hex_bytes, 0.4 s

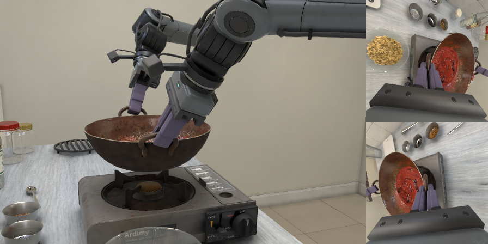R -122 160 934, -17 83 -53, -33 46 82, 9. L -35 160 644, -47 82 33, -20 -46 86, 10. Base. Camera 403, 0 20 98, 100 -1 0

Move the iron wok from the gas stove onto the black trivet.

8097FB7FD800800800FFF8008027F8800800800FFF820707800
